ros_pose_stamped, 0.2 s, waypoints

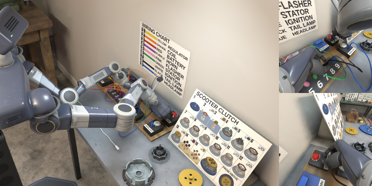R 702 -229 70, 54 3 -84, 1 -100 -3, 0, tips 15 36 124, 16 56 126, 7 44 66, -10 42 58, -21 41 53. L 597 -71 67, -25 -50 -83, -92 39 3, 0, tips 16 -35 125, 16 -56 126, 6 -44 65, -10 -43 58, -22 -41 52. Base. Camera -92 -1022 1114, 46 62 -63, 82 -57 4
right_pose: {position: {x: 0.7016, y: -0.2293, z: 0.0699}, orientation: {x: -0.960, y: -0.002, z: -0.280, w: 0.016}}
right_gripper: {position: 0.0000}
right_thumb: {thumb_x: 0.0154, thumb_y: 0.0356, thumb_z: 0.1242}
right_index: {index_x: 0.0165, index_y: 0.0561, index_z: 0.1257}
right_middle: {middle_x: 0.0069, middle_y: 0.0441, middle_z: 0.0655}
right_ring: {ring_x: -0.0102, ring_y: 0.0423, ring_z: 0.0577}
right_little: {little_x: -0.0215, little_y: 0.0408, little_z: 0.0526}
left_pose: {position: {x: 0.5970, y: -0.0714, z: 0.0671}, orientation: {x: 0.532, y: -0.794, z: 0.148, w: 0.254}}
left_gripper: {position: 0.0000}
left_thumb: {thumb_x: 0.0155, thumb_y: -0.0351, thumb_z: 0.1247}
left_index: {index_x: 0.0159, index_y: -0.0560, index_z: 0.1260}
left_middle: {middle_x: 0.0063, middle_y: -0.0442, middle_z: 0.0648}
left_ring: {ring_x: -0.0098, ring_y: -0.0427, ring_z: 0.0576}
left_little: {little_x: -0.0218, little_y: -0.0412, little_z: 0.0523}
base: {forward: 0.0000, left: 0.0000, turn_left: 0.000}

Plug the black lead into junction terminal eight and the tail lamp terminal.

right_pose: {position: {x: 0.7016, y: -0.2288, z: 0.0571}, orientation: {x: -0.961, y: -0.002, z: -0.277, w: 0.016}}
right_thumb: {thumb_x: 0.0161, thumb_y: 0.0455, thumb_z: 0.1214}
right_index: {index_x: 0.0178, index_y: 0.0462, index_z: 0.1219}
right_middle: {middle_x: 0.0069, middle_y: 0.0443, middle_z: 0.0649}
right_ring: {ring_x: -0.0103, ring_y: 0.0426, ring_z: 0.0570}
right_little: {little_x: -0.0208, little_y: 0.0415, little_z: 0.0526}
left_pose: {position: {x: 0.5957, y: -0.0715, z: 0.0535}, orientation: {x: 0.532, y: -0.794, z: 0.144, w: 0.255}}
left_thumb: {thumb_x: 0.0181, thumb_y: -0.0621, thumb_z: 0.1138}
left_index: {index_x: 0.0210, index_y: -0.0305, index_z: 0.1137}
left_middle: {middle_x: 0.0063, middle_y: -0.0452, middle_z: 0.0628}
left_ring: {ring_x: -0.0098, ring_y: -0.0429, ring_z: 0.0563}
left_little: {little_x: -0.0210, little_y: -0.0411, little_z: 0.0527}
base: {forward: 0.0005, left: 0.0000, turn_left: 0.001}
